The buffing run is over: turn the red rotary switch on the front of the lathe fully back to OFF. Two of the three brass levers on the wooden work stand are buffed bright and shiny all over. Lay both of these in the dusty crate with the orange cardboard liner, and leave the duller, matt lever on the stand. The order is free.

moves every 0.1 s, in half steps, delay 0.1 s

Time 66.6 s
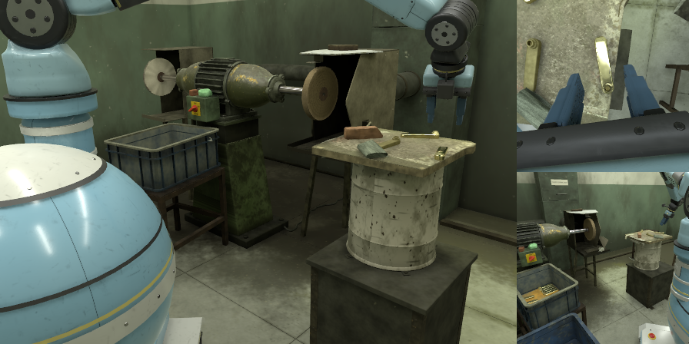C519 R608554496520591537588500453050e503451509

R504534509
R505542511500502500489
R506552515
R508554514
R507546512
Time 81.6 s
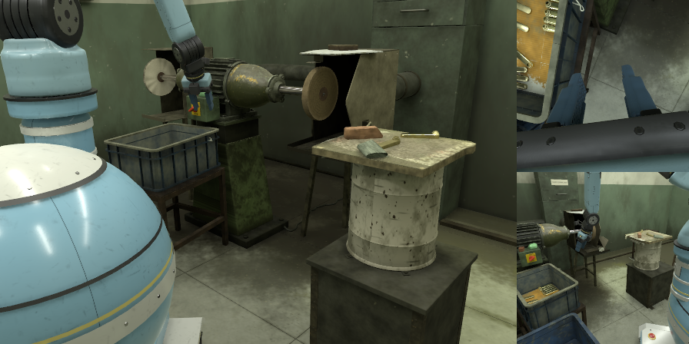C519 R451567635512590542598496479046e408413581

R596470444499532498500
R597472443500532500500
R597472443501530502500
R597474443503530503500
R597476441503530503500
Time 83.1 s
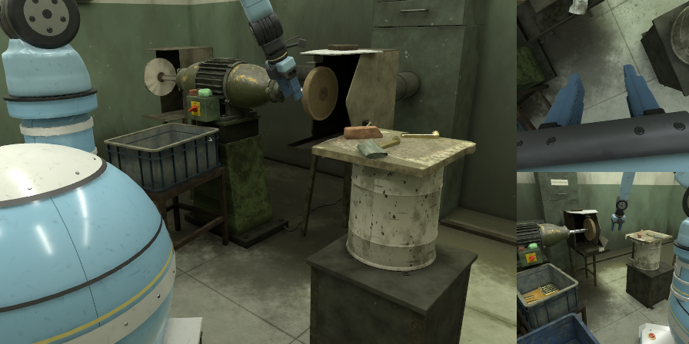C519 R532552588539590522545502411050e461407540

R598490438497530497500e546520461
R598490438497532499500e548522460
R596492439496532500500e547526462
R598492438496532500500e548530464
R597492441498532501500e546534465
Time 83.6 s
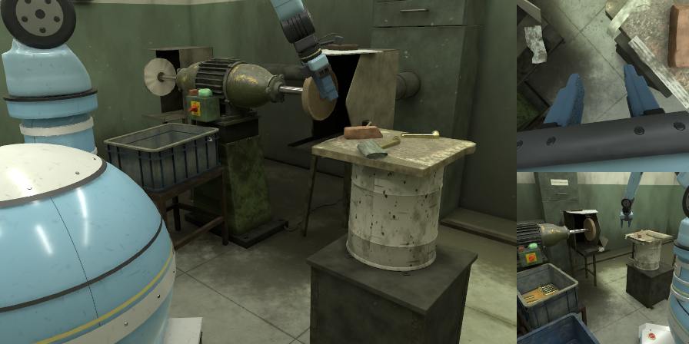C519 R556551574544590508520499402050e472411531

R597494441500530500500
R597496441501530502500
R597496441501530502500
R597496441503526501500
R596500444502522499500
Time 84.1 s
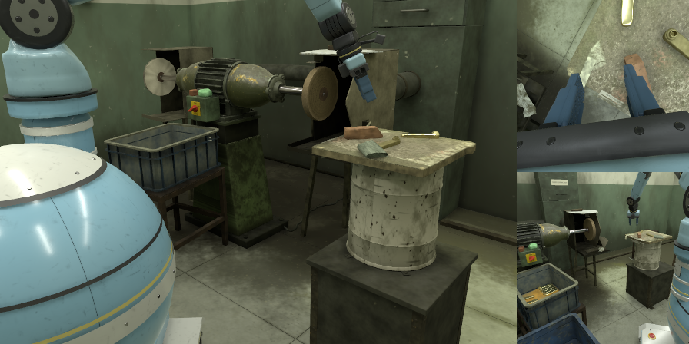C519 R584550557542590494490499401050e487425519

R593502443502518499500
R582506454502512499500
R570508459502506499500
R550510474
R533506481
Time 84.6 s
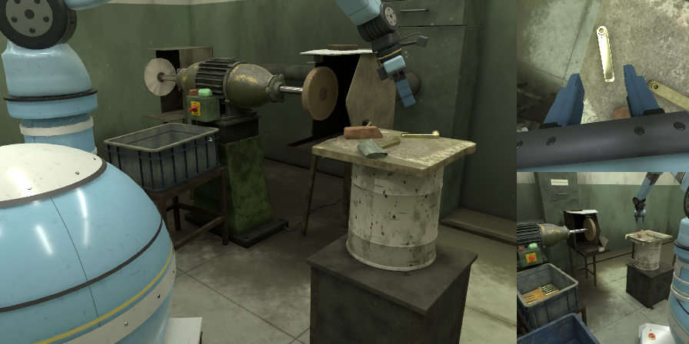C519 R605552545541591491478500402050e496437512

R516502491
hold
R500498500500502500500
R500498500
hold
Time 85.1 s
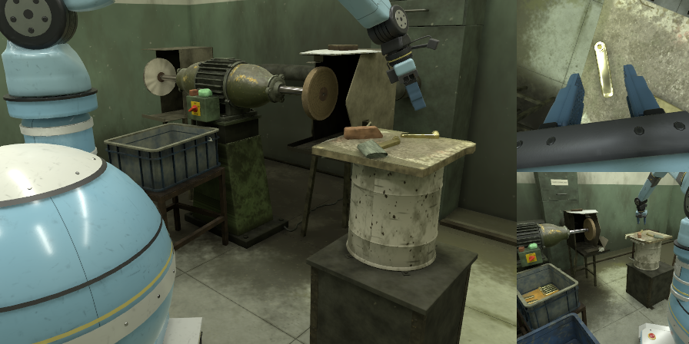C519 R609554542541591491477500403050e499441510

hold
hold
hold
hold
hold
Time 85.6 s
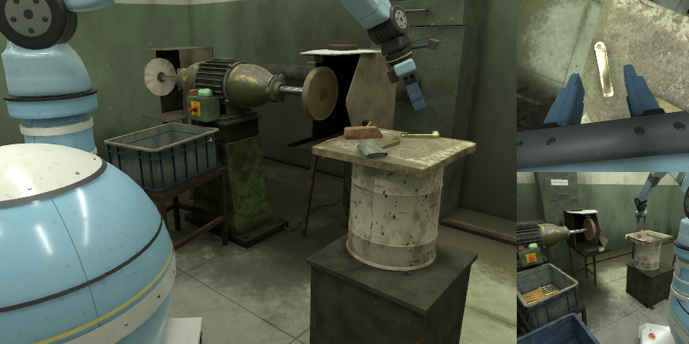C519 R609554542541591490477500403050e499441510

hold
hold
hold
hold
hold
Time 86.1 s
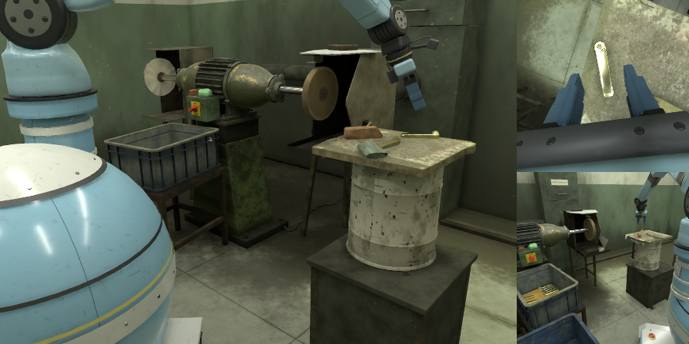C519 R609554543541591490477500403050e499441510

hold
hold
hold
hold
hold
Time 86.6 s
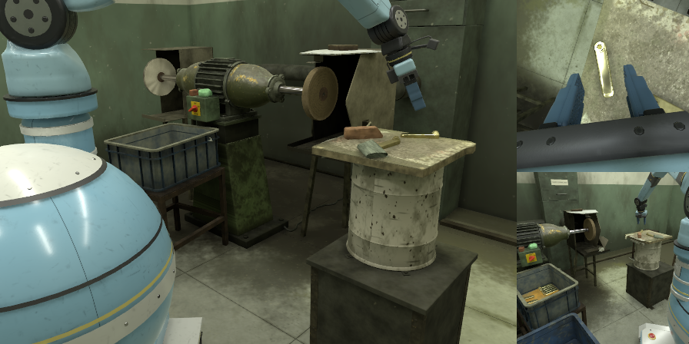C519 R609554543541591490477500403050e499441510

hold
hold
R502506499
R504520500500500500497
R508536499500500500507
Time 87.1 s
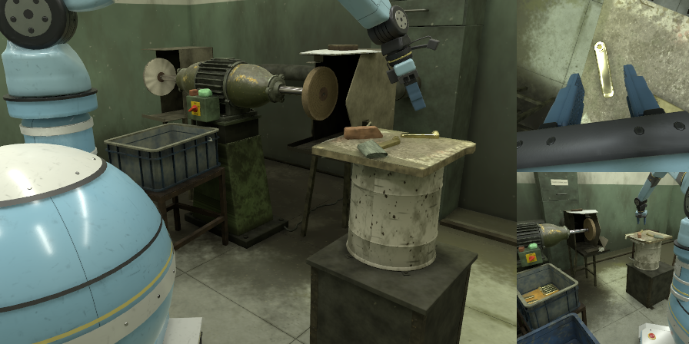C519 R609554543541591490477500403050e499442510

R513544499500498500492
R514550498
R514552498499500498491
R512544497
R510534498
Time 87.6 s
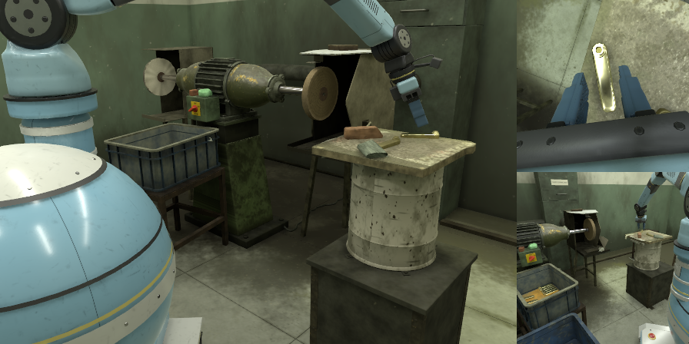C519 R613568542541591490477500403038e503455512

R507524497
R506518498
R504506498
R500500500
hold
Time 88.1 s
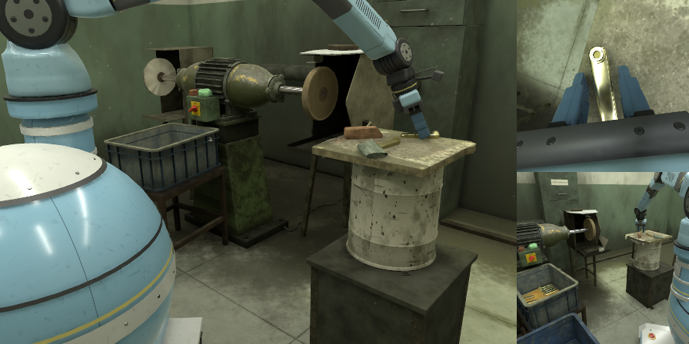C519 R614574542541590490477500403038e505459512

R500498500500500500462
hold
hold
hold
hold
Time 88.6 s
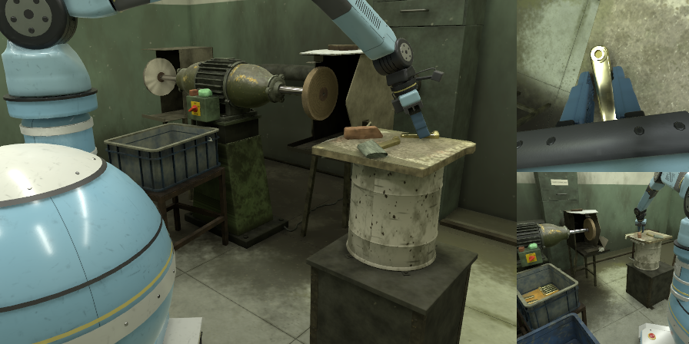C519 R614574542541590490478500403021e505459512

hold
hold
hold
hold
R499482498
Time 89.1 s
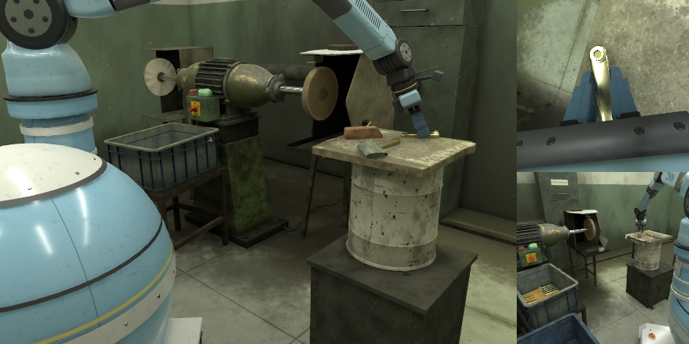C519 R614574542541590490478500403021e505459512

R497466499
R495442504e487460501
R486430508e483444501
R467420521502494499500e472422501
R445420530502490499500
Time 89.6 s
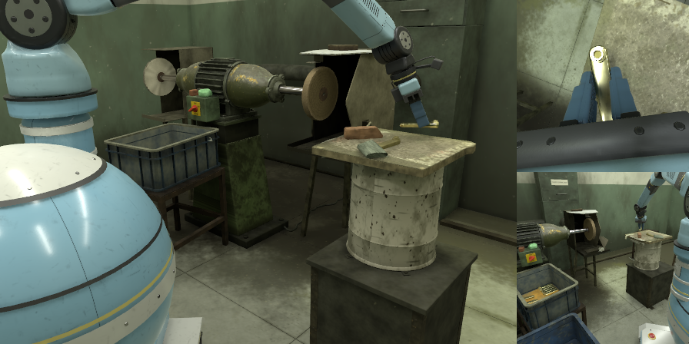C519 R613564543542590490478500403021e502451512

R427426542500484500500
R418438548500476500500
R411450551500470500500
R408456555502468499500
R405464558504466498500
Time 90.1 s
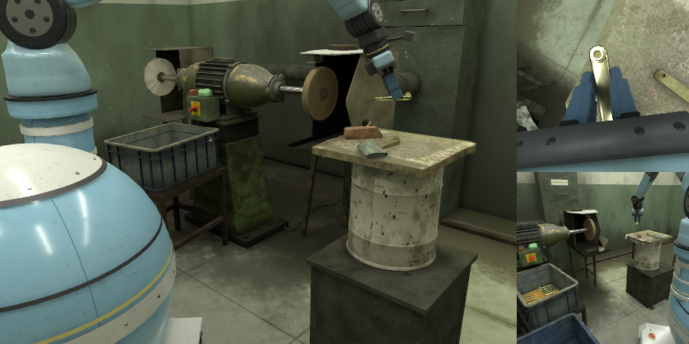C519 R594547554544590498495501400021e491427513

R405468558506464499500
R402474560507464501500
R401476558508464503500
R400482560510462502500
R402484560511462504500
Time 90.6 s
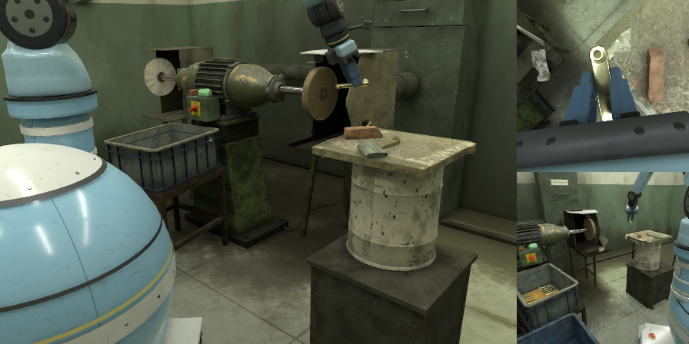C519 R565540571541589519531506405021e479409508

R400488560509464505500
R399490559507464506500
R397496559505464507500
R398498557502464506500
R398498557502464504500
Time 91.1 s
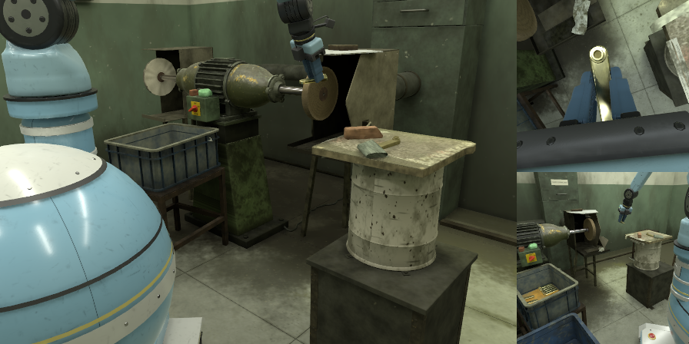C519 R541538585529589535557513419021e477406502

R400500556500466500500e491494515
R400502556498466496500e483488536
R398504557496466495500e477486547
R401504553496468495500e476488550
R400504556498468494500e476492550
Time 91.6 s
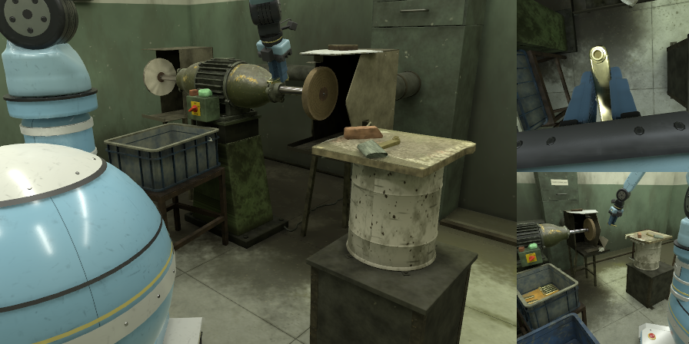C519 R511540602517590541582510443021e472403511

R399506554498466496500e482498545
R399506554497466499500e491504539
R399508554498466501500
R397508555501466502500
R398508552501466502500
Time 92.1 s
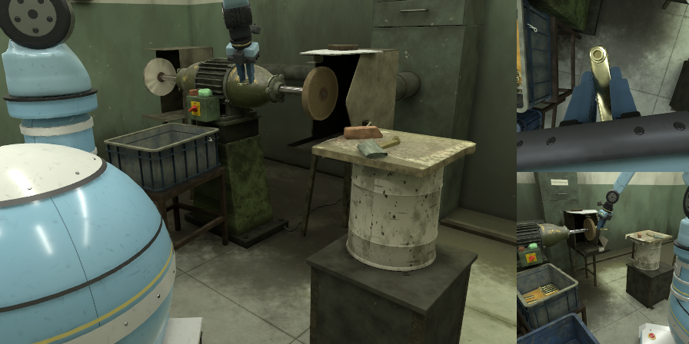C519 R487543615508590543594507468021e469404520

R397508553499466503500
R398506552499464503500
R398508552501464502500
R399506554500466500500
R399506554501468497500
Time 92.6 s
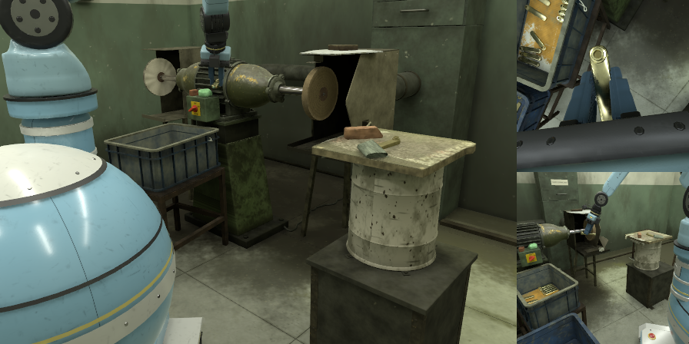C519 R459546629492590542600509500021e473412529

R400504552501468497500
R398504552503466497500
R401504553502468495500
R401504553503470492500e465518570
R403502553503474492500e456512571
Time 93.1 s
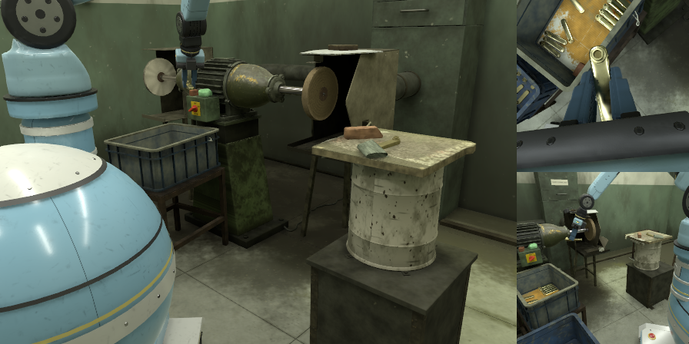C519 R432549644483590539595505530021e471419544

R404502550502478495500e453512568
R415500545501486497500
R429500537502492499500
R451498528
R467498519
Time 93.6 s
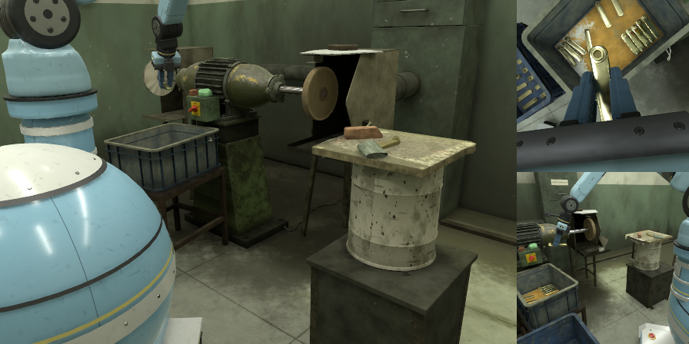C519 R409550656481591537589500546021e459423561

R482496510
R494494501
hold
hold
hold
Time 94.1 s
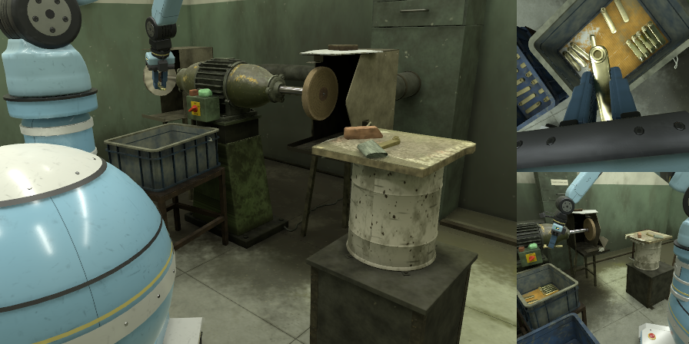C519 R404551659480591538589500546021e456423564

hold
hold
hold
hold
hold
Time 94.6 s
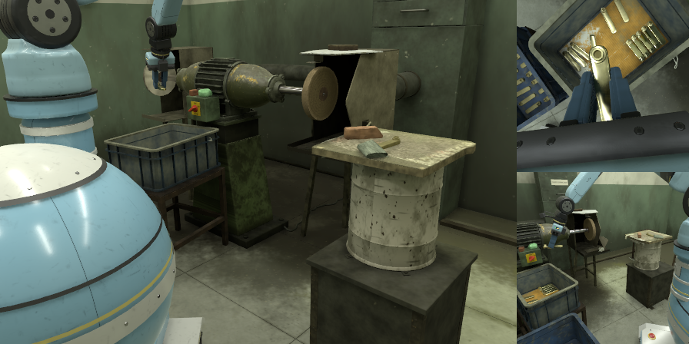C519 R404551659480591538589500546021e456423564

hold
hold
hold
hold
hold
